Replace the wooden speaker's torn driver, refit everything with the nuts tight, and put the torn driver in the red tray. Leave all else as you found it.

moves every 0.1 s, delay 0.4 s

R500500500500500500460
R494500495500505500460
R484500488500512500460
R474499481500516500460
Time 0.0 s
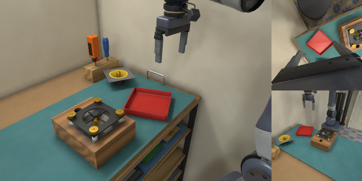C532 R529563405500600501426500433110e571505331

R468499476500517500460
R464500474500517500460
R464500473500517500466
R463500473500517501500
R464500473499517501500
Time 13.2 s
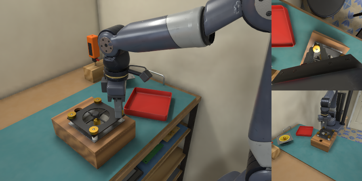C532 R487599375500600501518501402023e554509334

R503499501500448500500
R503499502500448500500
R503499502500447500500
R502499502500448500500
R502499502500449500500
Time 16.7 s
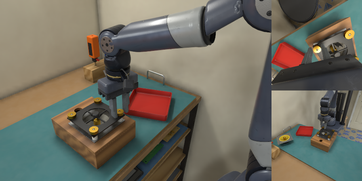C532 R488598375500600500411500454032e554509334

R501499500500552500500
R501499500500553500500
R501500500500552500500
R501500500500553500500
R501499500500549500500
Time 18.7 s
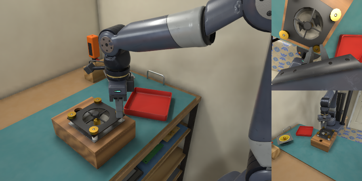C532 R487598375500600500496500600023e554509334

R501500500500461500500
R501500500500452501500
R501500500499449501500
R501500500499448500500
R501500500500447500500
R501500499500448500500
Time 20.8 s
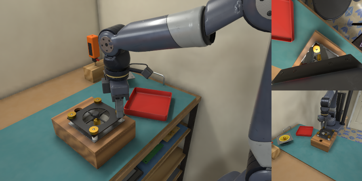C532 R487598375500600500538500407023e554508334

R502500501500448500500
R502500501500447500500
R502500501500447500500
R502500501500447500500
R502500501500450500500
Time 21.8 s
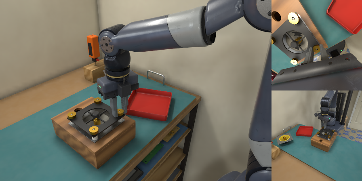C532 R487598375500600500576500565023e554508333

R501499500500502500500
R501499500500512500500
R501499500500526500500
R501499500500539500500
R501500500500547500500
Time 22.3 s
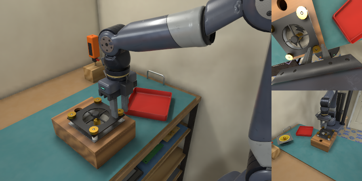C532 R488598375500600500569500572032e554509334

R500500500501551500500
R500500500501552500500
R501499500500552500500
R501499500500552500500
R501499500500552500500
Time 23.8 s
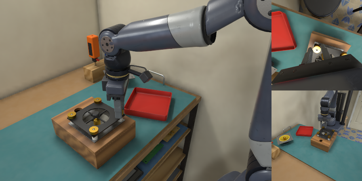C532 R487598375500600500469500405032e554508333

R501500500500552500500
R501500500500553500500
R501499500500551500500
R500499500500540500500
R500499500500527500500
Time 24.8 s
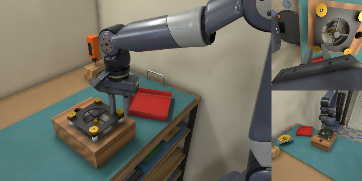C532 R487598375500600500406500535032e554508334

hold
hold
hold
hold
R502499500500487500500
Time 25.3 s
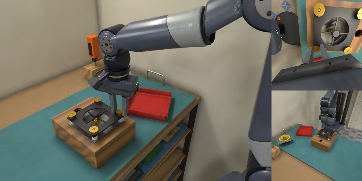C532 R487598375500600500406500535025e554508334

R501499500500473500500
R501499500500461500500
R502499500499452500500
R502499500499449500500
R502499500500449500500
R502499500500448500500
R502499500499448500500
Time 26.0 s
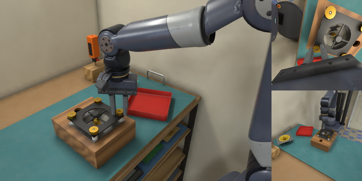C532 R487598375500600500400500491025e554509334

R502498500499449500500
R502498500499448501500
R502498500500448501500
R502498500500449500500
R502498500500449500500
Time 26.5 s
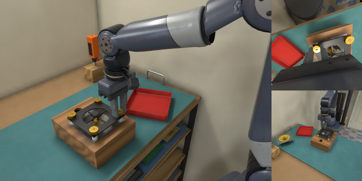C532 R487598375500600500450500413025e554509334

R502498500500448500500
R502498500500448500500
R502498500500448500500
R502498501500448500500
R502497501500448500500
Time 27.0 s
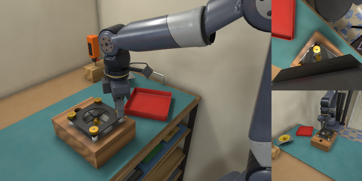C532 R487598375500600500544500410025e554508334

R502497501500449500500
R502497501500449500500
R502497501500448500500
R502497501500449500500
R501498500500461500500
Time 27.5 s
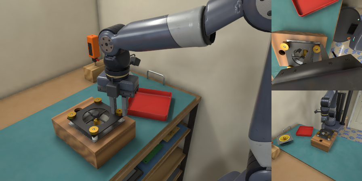C532 R487598375500600500599500485025e554508333

R501499500500474500500
R501499500500486500500
hold
hold
R501486501500509500500
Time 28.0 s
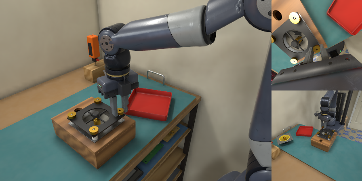C532 R487598375500600500577500564025e554508333

R504474504500517500500
R517477515500519500500
R529491526499519500500
R531512529499520500500
R526530524500520500500
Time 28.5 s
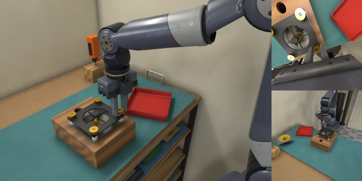C532 R488592376500600501580500560025e556508333

R517543516501519499500
R509548508501519499500
R504550503501519500500
R501546501501519501500
R501534500500519500500
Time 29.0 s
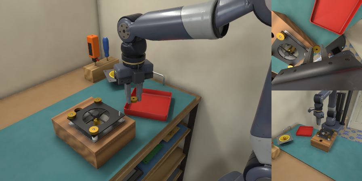C532 R501598387500600499595500531025e558508337

R500522500500518500500
R501511500500512500500
R501504499500504500515
hold
hold
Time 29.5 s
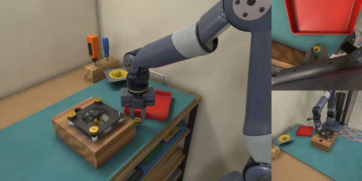C532 R502621389500600500600500496025e551512344

hold
hold
hold
R500483500500508500500
R500465500500516500500
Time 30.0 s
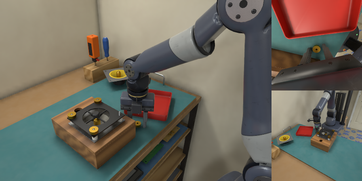C532 R502623389500600500599500489040e550512344

R500452500501520500500
R497448500500520500500
R488449501500519500500
R477455503500519500500
R463468504500519500500
R453482505499519500500
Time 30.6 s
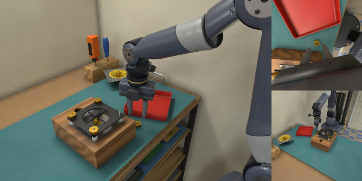C532 R501605389500600500593500463040e557509338

R449493505499519500500
R450498505500520500500
R460501504500520500500
R474501503500520500500
R488500501500525501500
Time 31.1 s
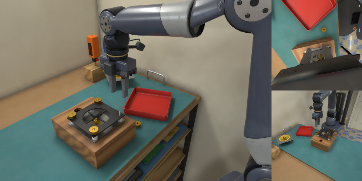C532 R478589391500600500571500430040e547513342

R497499500500532501500
R501499500500542500500
R501499500500551500500
R501499500501555500500
R501499500500555500500
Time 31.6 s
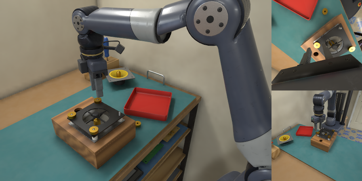C532 R468590392500600500536500407040e537518346

R501500500500556500500
R501500500500554500500
R501499499500544500500
R502499499500529500500
R502499500500515500500
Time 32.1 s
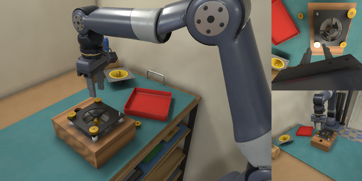C532 R468590393500600500441500419040e537518346

hold
hold
hold
hold
R500506499
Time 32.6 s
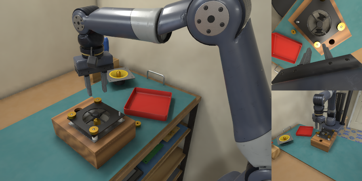C532 R468590392500600500411500455040e537518346

R499513499
R500517499
R501517500
R501513500
R501507500
R501503500
hold
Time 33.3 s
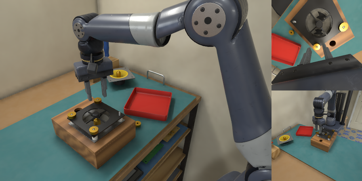C532 R467597392500600500411500455040e536519346

hold
R501500500500500500460
hold
hold
hold
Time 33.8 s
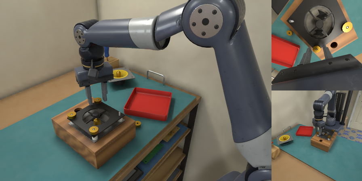C532 R467599392500600500411500455040e536519347

hold
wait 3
R502499500500487500500
R502499500500473500500
R502499500500461500500
R502499500500453500500
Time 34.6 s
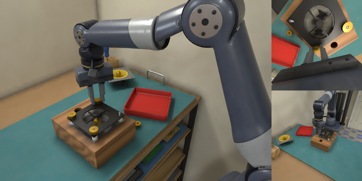C532 R467599392500600500411500455023e536519347

R502499500500449500500
R502499500499448500500
R502499500499448500500
R502499500499449501500
R502499501499449501500
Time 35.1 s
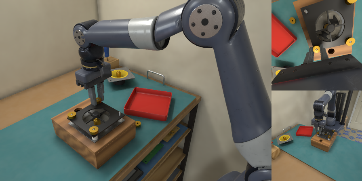C532 R467599392500600500454500411023e536519347

R502499501500449500500
R502499501500448500500
R502499501500449500500
R502499502500449500500
R502499502500448500500
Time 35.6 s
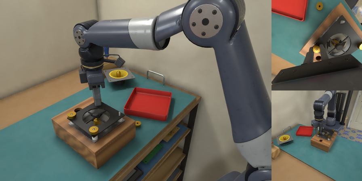C532 R467599392500600500547500412023e536519347

R502499502500447500500
R501499502500448500500
R501499502500448501500
R501499502500451501500
R501499502500460500500
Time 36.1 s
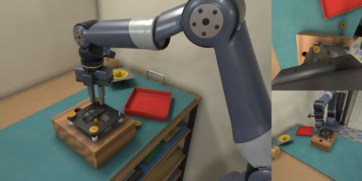C532 R468599392500600500599500488023e536519347

R500499502500473500514
R500499502500486501509
R501499501
hold
R501499499500502500500
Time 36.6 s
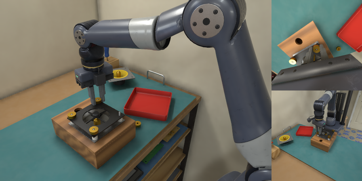C532 R468599392500600500575499566023e536519347

R501499500500513500500
R501499500500526500500
R501499500500538500500
R501500500500548500500
R501500500500552500500
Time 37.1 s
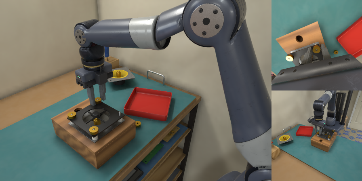C532 R468599392500600500576500566032e536519347

R501499500500552500500
R501499499500552500500
R501499499500553500500
R501499500500552500500
R501499500500552500500
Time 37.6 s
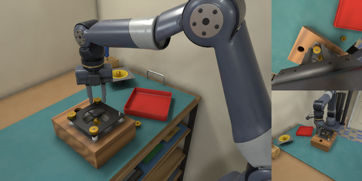C532 R467599392500600500600500496032e536519347

R502499500500552499500
R502499500500553500500
R501500500500552500500
R501499500500553500500
R501499500500553500500
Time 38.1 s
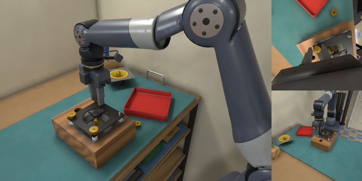C532 R467599392500600500552500414032e536519347

R501499500500553500500
R501500500500552500500
R501500500500553500500
R501499499500552500500
R501499499500553500500
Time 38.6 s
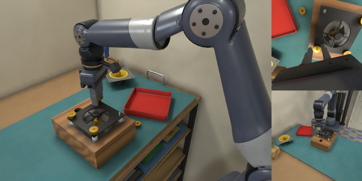C532 R468599392500600500449500414032e536519347

R501499500500552500500
R501499500500552500500
R501499500500553500500
R501499500500552500500
R501499500500552500500
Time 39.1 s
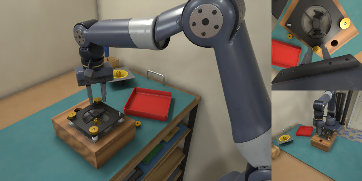C532 R467599392500600500400500494032e536519347

R501500500501552500500
R501500500501553500500
R502499499500551500500
R502499500500539500500
R501499500500527500500
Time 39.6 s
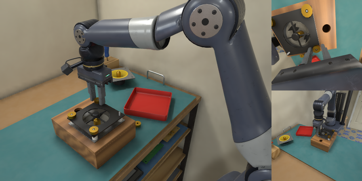C532 R467599392500600500432500573032e536519347

R501499500500514500500
hold
R501499500500501500500
R501499500500500500468
hold
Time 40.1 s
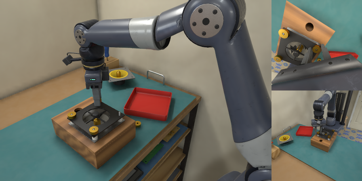C532 R468599392500600500499500600032e536519347

hold
hold
hold
hold
R501500500500487500500
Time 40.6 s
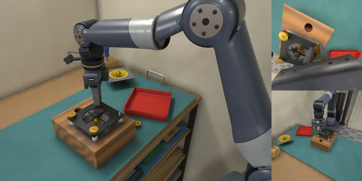C532 R468599392500600500499500600023e536519347

R501500500500473500500
R501500500500461500500
R501499500500453501500
R501499500500449501500
R501499500500448501500
R501499500500448500500
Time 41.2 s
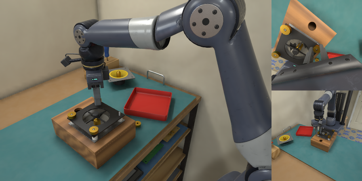C532 R468599392500600500456500590023e536519347

R501499500499448500500
R501499500499447500500
R501499500499448501500
R501499500500447501500
R501500500500448500500
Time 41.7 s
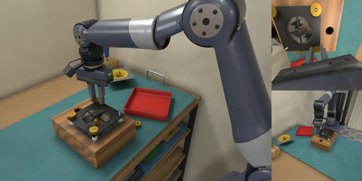C532 R468599392500600500403500523023e536519347

R501499500500447500500
R501499500500447501500
R501499500499448501500
R501499500499448500500
R501499500499447500500
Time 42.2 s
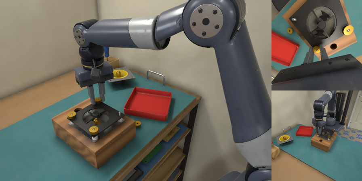C532 R468599392500600500427500432023e536519347

R501499500500448500500
R501499500499448501500
R501499500499447500500
R501499500500447500500
R501499500500447500500
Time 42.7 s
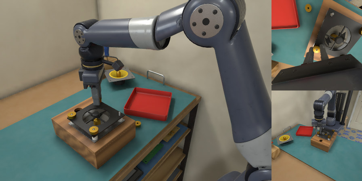C532 R468599392500600501516500401023e536519347

R501499500500448500500
R501499500500448500500
R501499500499448500500
R501499500499447500500
R501499500500447501500
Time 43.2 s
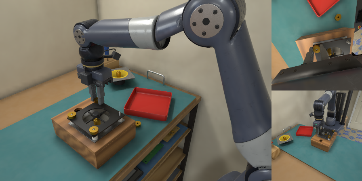C532 R468599392500600500591500458023e536519347

R501500500500450501500
R501500500499461501500
R501499500499474501515
R501499500500486500509
hold
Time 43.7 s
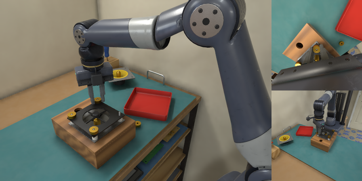C532 R468599392500600500581499558023e536519347

R501500500
R501500500499503501500
R501499500500513501500
R501499500500526500500
R501499499500538500500
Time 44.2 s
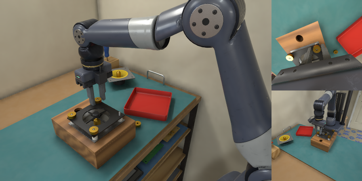C532 R468599392501600501570499572032e536519347

R501500500500547500500
R501499500500551500500
R501499500500553500500
R502499500500552500500
R502499500500552499500
